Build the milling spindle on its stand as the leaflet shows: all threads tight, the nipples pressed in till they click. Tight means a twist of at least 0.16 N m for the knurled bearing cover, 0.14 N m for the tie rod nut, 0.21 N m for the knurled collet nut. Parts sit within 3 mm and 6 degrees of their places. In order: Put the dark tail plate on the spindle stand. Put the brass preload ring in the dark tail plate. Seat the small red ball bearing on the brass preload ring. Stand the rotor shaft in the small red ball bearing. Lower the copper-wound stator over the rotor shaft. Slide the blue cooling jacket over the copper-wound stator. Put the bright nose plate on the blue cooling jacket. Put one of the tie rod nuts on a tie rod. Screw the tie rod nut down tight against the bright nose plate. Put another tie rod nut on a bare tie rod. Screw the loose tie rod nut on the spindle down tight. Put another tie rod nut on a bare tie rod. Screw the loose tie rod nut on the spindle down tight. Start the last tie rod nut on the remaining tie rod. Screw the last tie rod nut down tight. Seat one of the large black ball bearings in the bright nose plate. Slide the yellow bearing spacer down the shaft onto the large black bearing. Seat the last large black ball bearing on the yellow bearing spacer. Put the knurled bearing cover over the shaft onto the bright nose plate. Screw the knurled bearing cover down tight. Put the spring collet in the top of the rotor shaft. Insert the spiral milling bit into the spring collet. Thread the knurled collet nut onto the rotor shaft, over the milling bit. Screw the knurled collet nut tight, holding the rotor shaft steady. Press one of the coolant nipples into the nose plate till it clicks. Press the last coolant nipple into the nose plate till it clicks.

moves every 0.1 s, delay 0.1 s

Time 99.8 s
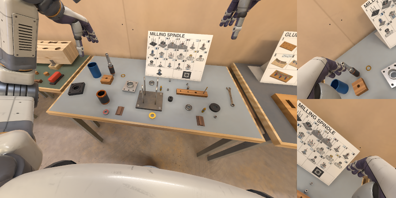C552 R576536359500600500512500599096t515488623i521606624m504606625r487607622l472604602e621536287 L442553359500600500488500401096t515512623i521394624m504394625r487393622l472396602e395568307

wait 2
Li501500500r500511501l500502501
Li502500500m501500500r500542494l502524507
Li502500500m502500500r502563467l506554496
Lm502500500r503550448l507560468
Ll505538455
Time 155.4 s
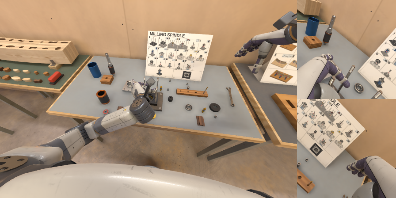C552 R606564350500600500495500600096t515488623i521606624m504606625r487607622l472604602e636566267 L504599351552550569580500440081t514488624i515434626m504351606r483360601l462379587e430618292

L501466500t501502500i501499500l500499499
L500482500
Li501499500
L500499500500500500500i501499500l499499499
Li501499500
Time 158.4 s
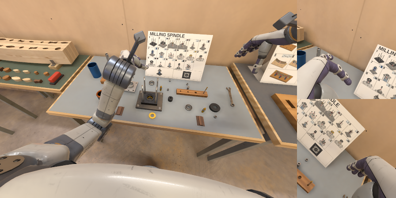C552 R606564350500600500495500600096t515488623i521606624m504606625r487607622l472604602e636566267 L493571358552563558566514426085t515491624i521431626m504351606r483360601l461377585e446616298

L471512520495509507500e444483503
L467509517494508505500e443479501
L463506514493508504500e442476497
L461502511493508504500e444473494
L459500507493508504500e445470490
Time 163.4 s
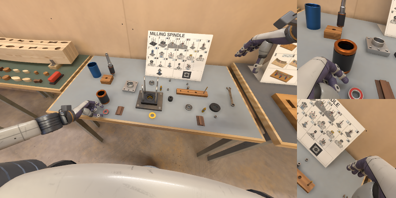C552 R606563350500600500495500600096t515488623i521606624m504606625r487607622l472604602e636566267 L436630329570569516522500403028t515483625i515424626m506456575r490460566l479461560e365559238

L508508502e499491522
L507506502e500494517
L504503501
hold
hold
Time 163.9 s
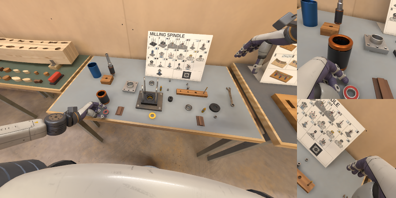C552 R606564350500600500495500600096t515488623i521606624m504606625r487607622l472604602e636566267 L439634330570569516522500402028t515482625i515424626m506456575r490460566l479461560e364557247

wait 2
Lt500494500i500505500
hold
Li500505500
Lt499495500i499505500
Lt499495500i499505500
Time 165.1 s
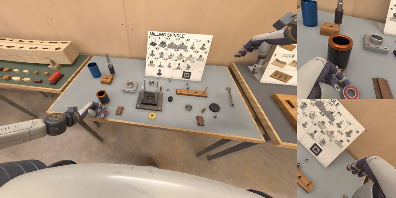C552 R606564350500600500495500600096t515488623i521606624m504606625r487607622l472604602e636566267 L439634330570569516522500402018t516476625i515431626m506456573r490460565l478461559e364557247

Lm500500497r500499498l500499498
Lt500495499m500500497r500499498
L500499500
L500498500
L500495500
L500491500
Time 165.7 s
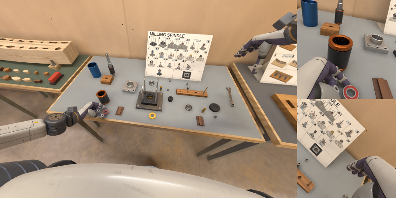C552 R606564350500600500495500600096t515488623i521606624m504606625r487607622l472604602e636566267 L439633330570569516522500403018t515476625i515431626m506456569r490459561l478460555e364557247

L500486500
L501482500
L500479500
L500477500
L500476500
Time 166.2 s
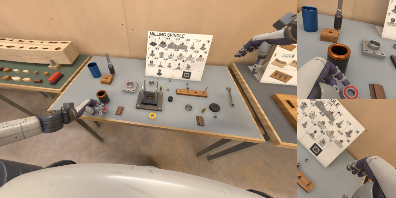C552 R606564350500600500495500600096t515488623i521606624m504606625r487607622l472604602e636566267 L439626330570570516522500403018t515476625i515431626m506456569r490459561l478460555e364553244

L500476500
L500477501
L501477501
L500476500
L500476500
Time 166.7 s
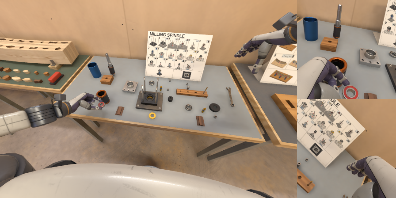C552 R606564350500600500495500600096t515488623i521606624m504606625r487607622l472604602e636566267 L439614330570570516522500403018t515476625i515431626m506456569r490459561l478460555e364545240

L500479500
L501484500
L500490500
hold
hold
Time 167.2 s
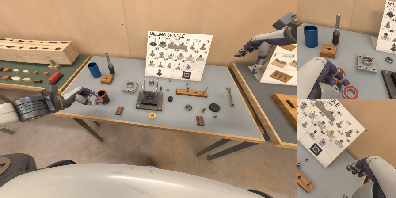C552 R606564350500600500495500600096t515488623i521606624m504606625r487607622l472604602e636566267 L439604330570570516522500402018t515476625i515431626m506456569r490459561l478460555e365538238

hold
Lm500500502r499500502l501500502
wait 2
Lm499500502r499500502l501500502
hold
Lm499500502r499500502
Li501505499m500500502r499500502l501500502
hold
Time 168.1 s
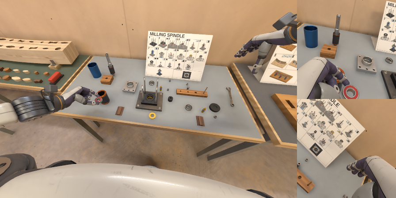C552 R606564350500600500495500600096t515488623i521606624m504606625r487607622l472604602e636566267 L439604330570570516522500402017t515476624i515430626m505457572r489459565l479460559e365538238

Lm500500502r500500502
Lm500500502r500500502l501500502
Lr500500502
Lm500500502r500500502
L501498500m499497508r500498508l500499506
L504493502t501496499l500499507
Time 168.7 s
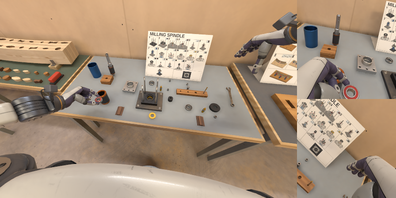C552 R606564350500600500495500600096t515488623i521606624m504606625r487607622l472604602e636566267 L439604330570569516522500402017t515476624i515431626m506457575r489459569l479460562e365538238

L509487504m500497508r500497508l500498507
L518480507500503500500m500496508r500497508l500497507
L526476509500506499500i500504499m500495508r500496508l500497507
L529477511500510498500m500495508r500495508l500497507
L530479513500514498500
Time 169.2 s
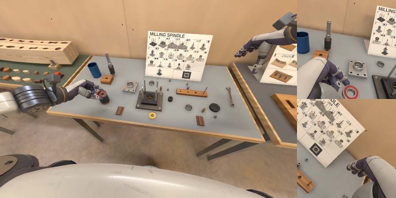C552 R606564350500600500495500600096t515488623i521606624m504606625r487607622l472604602e636566267 L448595333571569512516500401020t516476624i516431626m505451589r489454584l478457575e365537243

L529483513500517497500
L528485513500518497500
L529486513501519497500
L530487512500519497500
L530488512500519497500
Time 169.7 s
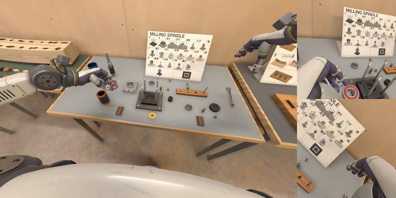C552 R606564350500600500495500600096t515488623i521606624m504606625r487607622l472604602e636566267 L463586339575566489485500401021t516476624i515431626m505449593r489451587l478455578e366551258

L530489512500518497500
L531490512499518497500
L531491513499518497500
L531493513499518497500
L532495513499518498500
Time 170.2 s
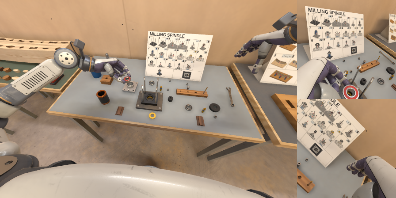C552 R606564350500600500495500600096t515488623i521606624m504606625r487607622l472604602e636566267 L479581345570561463453500412021t516476624i515431626m505449593r489451587l478455578e376573281

L533496513499518498500
L533497513498518498500
L533501513498518498500
L532506512499517498500
L530514511499514499500
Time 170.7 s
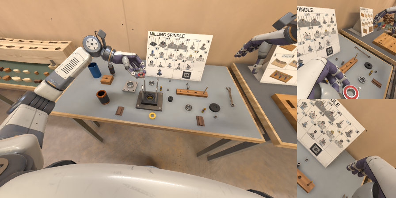C552 R606564350500600500495500600096t515488623i521606624m504606625r487607622l472604602e636566267 L495580351556557440427500432021t516476624i515431626m505449593r489451587l478455578e398582303

L525519509499510499500
L518520506499506500500
L510517504500503500500
L504510502
hold
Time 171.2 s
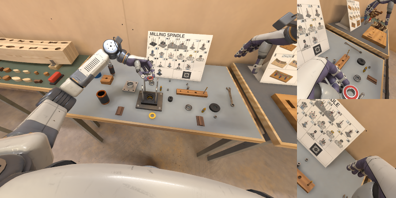C552 R606564350500600500495500600096t515488623i521606624m504606625r487607622l472604602e636566267 L505589354547556432418500443021t516476624i515431626m505449593r489451587l478455578e413586312

L500500500
hold
Lm500504502r500504502l501503501
Lm500501504r500501504l500501503
Lm500493507r499493507l497495506
Lm499492508r500493507l497495507
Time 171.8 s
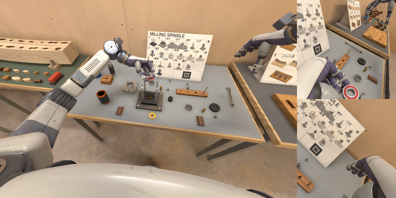C552 R606564350500600500495500600096t515488623i521606624m504606625r487607622l472604602e636566267 L505589354548556432418500443020t516476624i515431626m505451596r489453591l479457580e413586312

Lm500492507r500492507l498494506
Lm500491507r500492506l498493506
Lm500490506r500491506l498493505
Lm500490506r499491506l499492505
Lm500489505r499490505l500491504
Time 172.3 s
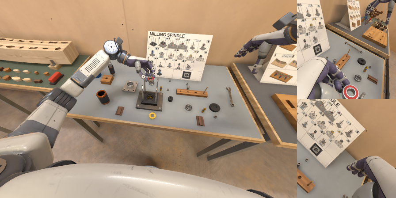C552 R606564350500600500495500600096t515488623i521606624m504606625r487607622l472604602e636566267 L505589354548556432418500443028t516476624i515430626m504435608r488438602l474446590e413586312

Lm500489505r499490504l500491504
Lm500488504r500489504l500491503
Lm500488503r500489503l500490503
Lm501488503r499488503l499490502
Lm500505503r500504503l499504503
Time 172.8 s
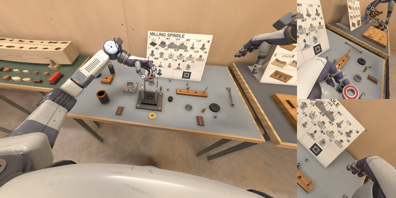C552 R606564350500600500495500600096t515488623i521606624m504606625r487607622l472604602e636566267 L505589354548556432418500443037t516476624i515430626m504417615r487421609l474431596e413586312

Lm500501503r501506503l501505503
Lm500492502r501501503l503504502
Lm500487502r500487502l503496502
Lm500486501l500489501
Lm500486500r499487501l498489501
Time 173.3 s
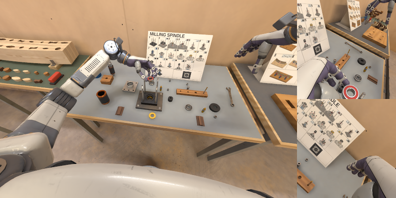C552 R606564350500600500495500600096t515488623i521606624m504606625r487607622l472604602e636566267 L505589354548556432418500443042t516476624i515431625m504408619r488416614l476431601e413586312

Lm500486499r498487500l497489501
Lm500486498r498487499l497489500
Lm500486497r499487498l497489499
Lm500486496r499487497l497489498
Lm500489497r499487496l497489497
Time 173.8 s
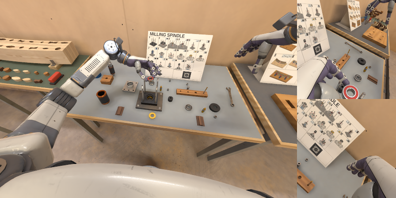C552 R606564350500600500495500600096t515488623i521606624m504606625r487607622l472604602e636566267 L505589354548556432418500443053t516476624i515431625m504385617r485395613l471412601e413586312

Lm500492498r499490497l497489497
hold
L500501500
L500504500
L500508500
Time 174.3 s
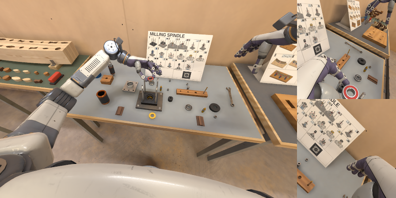C552 R606564350500600500495500600096t515488623i521606624m504606625r487607622l472604602e636566267 L505589354548556432418500443059t516476624i515431625m504375615r484383609l468399598e413586312

L500514500e498503498
L500519500
L500525500
L500529500
L500534500
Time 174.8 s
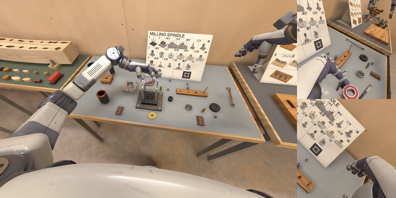C552 R606564350500600500495500600096t515488623i521606624m504606625r487607622l472604602e636566267 L505599354548556432418500443058t516476624i515431625m504375614r484383609l468399597e413589310

L500534500
L500533500
L500530500
L500524500
L500519500
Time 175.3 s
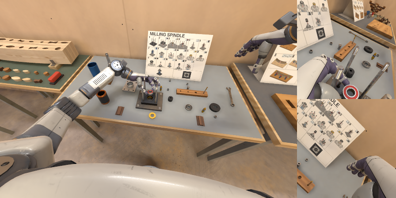C552 R606564350500600500495500600096t515488623i521606624m504606625r487607622l472604602e636566267 L505616354547556432418500443058t516476624i515431625m504375614r484383609l468399597e415596307

L500514500
L500510500
L500505500
hold
hold
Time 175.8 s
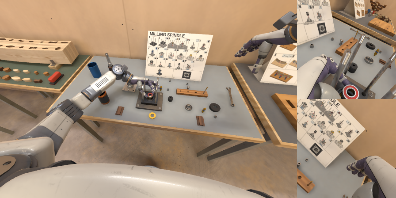C552 R606564350500600500495500600096t515488623i521606624m504606625r487607622l472604602e636566267 L505621354548556432418500443058t516476624i515431625m504375614r484383609l468399597e417598306

hold
L500502500
L499504501
L499506501
L500505500e500498501
L500505500
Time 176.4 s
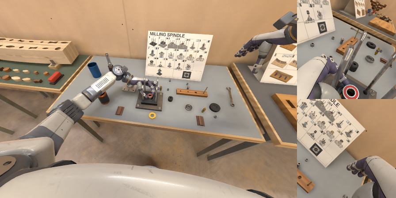C552 R606564350500600500495500600096t515488623i521606624m504606625r487607622l472604602e636566267 L505623354548556432418500443058t516476624i515431625m504375614r484383609l468399597e417599306

L499503500
L500502500
L500501500
hold
R500500500
Lt499504500i499496500m500495500r500496500l498492496
Lt499508500i499494500
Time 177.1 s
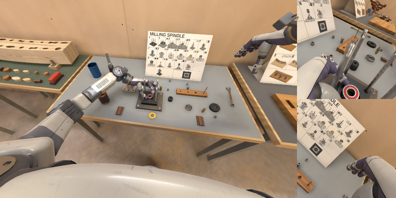C552 R606564350500600500495500600096t515488623i521606624m504606625r487607622l472604602e636566267 L505624354548556432418500443059t516476624i515431625m504374614r484383609l468399597e417599306

Lt498510500i499492500m500495499r500496500l498493497
Lt499505500i499491500m500495498r500496499l499496498
Lt500499500i499493500m500495498r500496499l499496499
Li503501500m500496499r500496499l499496499
Lt501497500i505504500m500496499r500496499l499497499
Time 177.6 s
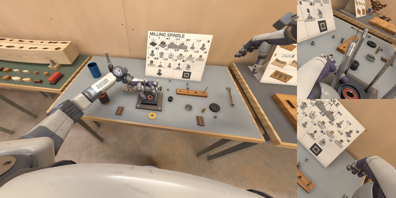C552 R606564350500600500495500600096t515488623i521606624m504606625r487607622l472604602e636566267 L505625354547556432418500443075t515483624i514421625m504365613r484375608l465388593e417599306

Li505504500m500496499r499496499l499496498
Lm500496498r499496499l499496497
Li502501500m500496498r500496499l499496497
Lm500496498r500496498l499496497
Lm500496498r500496498
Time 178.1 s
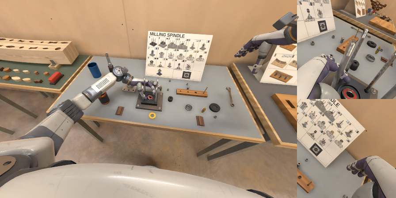C552 R606564350500600500495500600096t515488623i521606624m504606625r487607622l472604602e636566267 L505625354548556432418500443075t515481624i521426625m504358610r484368606l463381589e417599306

Lm500496498r499496498l499497498
Lm500496498r500496498l499497497
L500499500m500496498r500496498
L500497500m500496497r500496497
L500494500m500496496r499496497
L500492500m500496496r499496497
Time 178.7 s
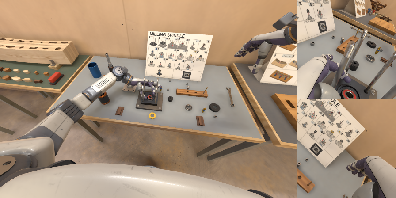C552 R606564350500600500495500600096t515488623i521606624m504606625r487607622l472604602e636566267 L505624354548556432418500443079t516481624i521426625m504350605r483360602l462377585e417598306

L500493500r500497497
L500495500t500499500r500497497
hold
hold
Lt500501500
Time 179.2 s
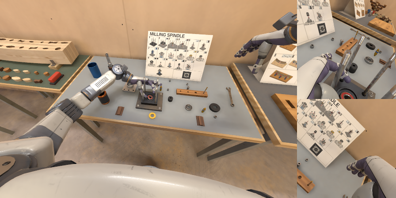C552 R606564350500600500495500600096t515488623i521606624m504606625r487607622l472604602e636566267 L505621354547556432418500443080t516481624i521426625m504347602r482355597l462377585e416598306

hold
Li500507500
Lt501500500i501507501
Lt501500500i501507501
Lt501500500i500507500
Lt501500500i500507500
Li500507500
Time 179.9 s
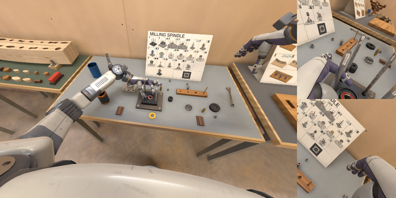C552 R606564350500600500495500600096t515488623i521606624m504606625r487607622l472604602e636566267 L505621354548556432418500443076t517482624i522435626m504347602r482355597l462377585e416598306

Lt499500500i500507500
Li499507499
hold
hold
L497502500t500499500
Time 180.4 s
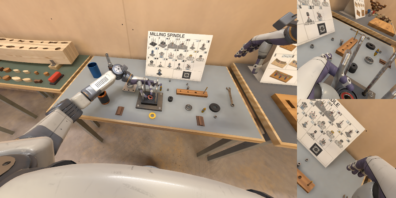C552 R606564350500600500495500600096t515488623i521606624m504606625r487607622l472604602e636566267 L505621354548556432418500443070t516481624i521445626m504347602r482355597l462377585e416598306

L494504499
L492505498
L492505498
L492505499
L493506499t498505499
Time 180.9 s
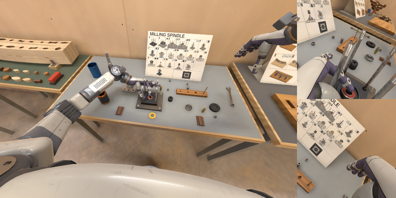C552 R606564350500600500495500600096t515488623i521606624m504606625r487607622l472604602e636566267 L502623353548556432418500443069t516480624i521446625m504347602r482355597l462377585e414598305

L496506499t497509499
L499505499
L499503499t499507500
L498503499
L497503499
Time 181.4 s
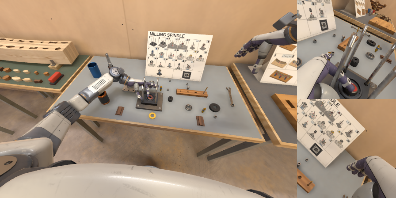C552 R606564350500600500495500600096t515488623i521606624m504606625r487607622l472604602e636566267 L500625353548556432418500443075t513486623i521445625m504347602r482355597l462377585e414599304

L497503500i500501499
L497503500i500503499
L496502500i499506498
Li500506498
Lt500501500i499507498
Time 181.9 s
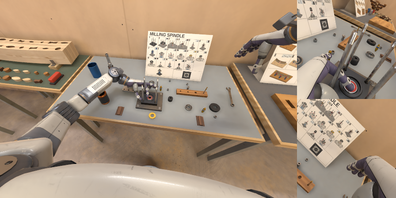C552 R606564350500600500495500600096t515488623i521606624m504606625r487607622l472604602e636566267 L499625353548556432418500443076t513487623i521445625m504347602r482355597l462377585e413599304

hold
Li499505499
Li499504500
L498501500i500502500
L499501500i501502499
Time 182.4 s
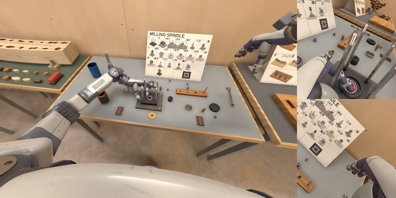C552 R606564350500600500495500600096t515488623i521606624m504606625r487607622l472604602e635566267 L499625353547556432418500443076t513488623i520446626m504347602r482355597l462377585e413599304

L499501500t500501500i501502499
L500501500t500502500i501499500
L501499499i501499500
L501496499i500498500
L502493500
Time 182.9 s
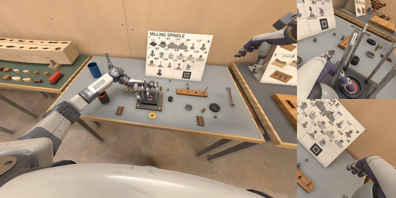C552 R606564350500600500495500600096t515488623i521606624m504606625r487607622l472604602e636566267 L500625353547556432418500443078t514489623i522445626m504347602r482355597l462377585e414599304

L505492501i498499499
L508494502i499501500
L510495502
L510495501t501500500
L510495501
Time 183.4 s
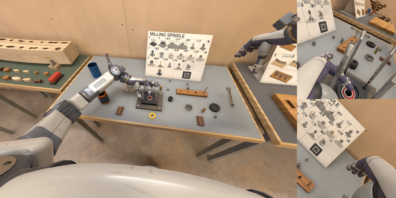C552 R606564350500600500495500600096t515488623i521606624m504606625r487607622l472604602e636566267 L502622354547556432418500443082t512492623i521445626m504347602r482355597l462377585e415598305

Li500501500
L505498500
hold
hold
Li500493501
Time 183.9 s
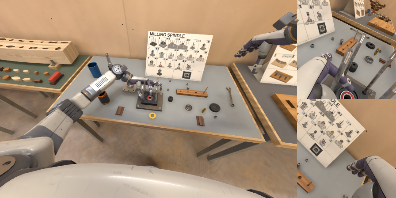C552 R606564350500600500495500600096t515488623i521606624m504606625r487607622l472604602e636566267 L504621354547556432418500443087t508498622i521446626m504347602r482355597l462377585e417598306

hold
Li499493501
Li500493500
Li500493500
Li500493500
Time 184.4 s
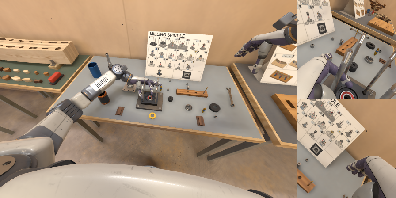C552 R606564350500600500495500600096t515488623i521606624m504606625r487607622l472604602e636566267 L504621354547556432418500443092t508498622i520436627m504347602r482355597l462377585e417598306

Li500493499
Li500493499
Li500496499
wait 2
L503498499t504496501i501500500
L503494499
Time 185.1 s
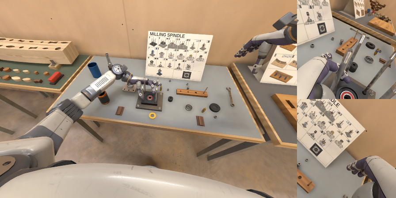C552 R606564350500600500495500600096t515488623i521606624m504606625r487607622l472604602e636566267 L504621354547556432418500443096t508498622i520427625m504347602r482355597l462377585e417598306

L502480499t504496501
L502464499e492486506
L501452499
L501447499t503497501
L502444499
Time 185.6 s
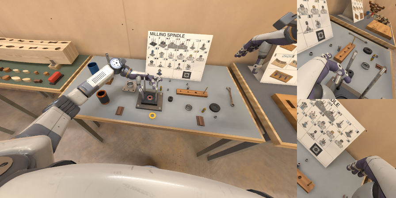C552 R606564350500600500495500600096t515488623i521606624m504606625r487607622l472604602e636566267 L504609354547556432418500443096t507498623i521427625m504347602r482355597l462377585e414593308

L502446499
L501455499
L500466499
L500483500
hold
